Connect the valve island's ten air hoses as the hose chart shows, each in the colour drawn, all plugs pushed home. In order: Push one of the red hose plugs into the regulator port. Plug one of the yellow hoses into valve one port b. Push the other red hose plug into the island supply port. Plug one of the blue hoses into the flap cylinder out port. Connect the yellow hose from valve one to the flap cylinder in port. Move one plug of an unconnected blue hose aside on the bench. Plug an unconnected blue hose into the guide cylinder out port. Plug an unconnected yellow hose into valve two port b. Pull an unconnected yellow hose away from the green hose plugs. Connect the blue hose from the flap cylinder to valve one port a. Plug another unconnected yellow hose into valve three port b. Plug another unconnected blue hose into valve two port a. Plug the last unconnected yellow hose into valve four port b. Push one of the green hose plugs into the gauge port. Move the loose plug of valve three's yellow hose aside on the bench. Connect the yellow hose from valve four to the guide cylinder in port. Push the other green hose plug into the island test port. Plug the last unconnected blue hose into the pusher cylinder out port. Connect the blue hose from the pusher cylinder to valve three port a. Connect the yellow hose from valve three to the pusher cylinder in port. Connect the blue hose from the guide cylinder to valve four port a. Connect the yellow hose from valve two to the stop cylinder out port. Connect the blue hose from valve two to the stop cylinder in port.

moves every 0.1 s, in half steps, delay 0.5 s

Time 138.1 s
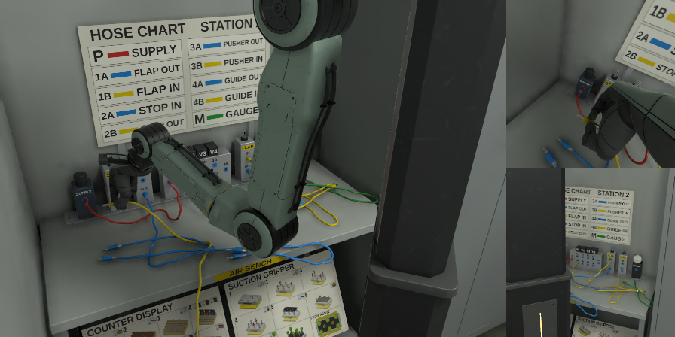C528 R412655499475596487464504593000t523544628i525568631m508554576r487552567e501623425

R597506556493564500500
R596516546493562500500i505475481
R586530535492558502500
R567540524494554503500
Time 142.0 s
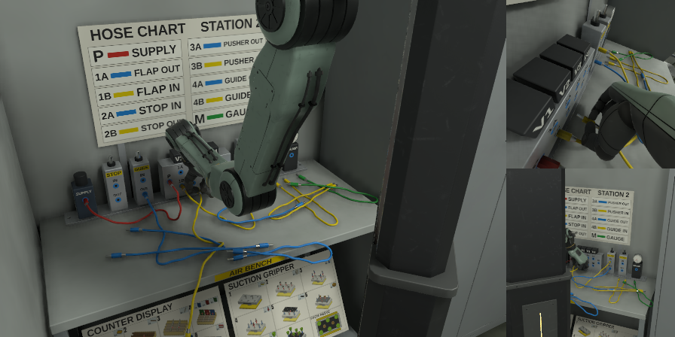C528 R458678543465593515589527537000t523544628i524568631m508554576r487552567e496617445

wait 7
Rt501511495i503487492
R497498505500494500500
R492496514499484502500
R492496518499484502500
R494498515
R495498513
R495498513
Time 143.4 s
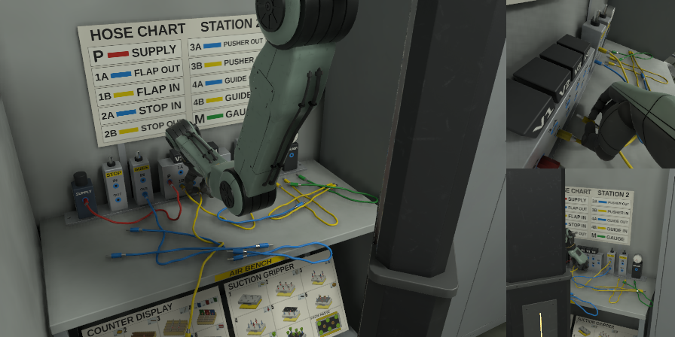C528 R458678544465593515588527538000t523543629i527568631m508554576r487552567e496617445

R494498515
R491496516t501513494i500486491
R487494518t502516492i501483489
R485494519t503518490i502481487
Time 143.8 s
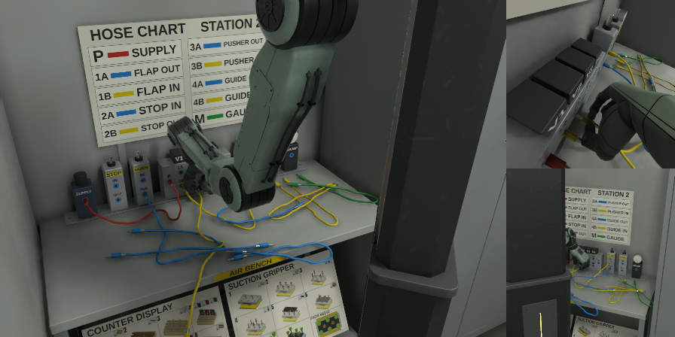C528 R456678547463592512585528544000t523543629i527568631m508554576r487552567e495616448

R482492520t505520488i503479484
R482496520t506523487i505477483
R484496521t506525485i506475481
R482494524t506525484i506475482
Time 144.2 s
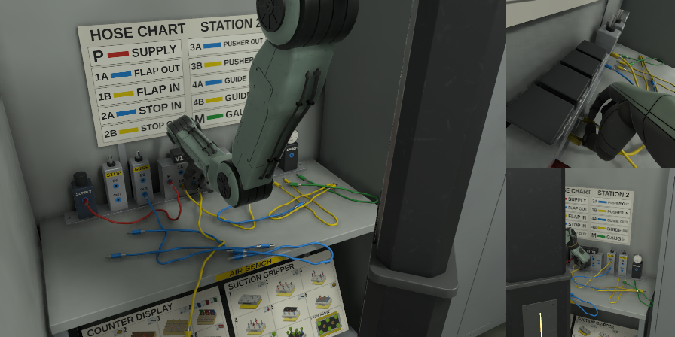C528 R456678549464593511586528544000t521544628i527568631m508554576r487552567e494614451

R480494523
R483496518
hold
hold
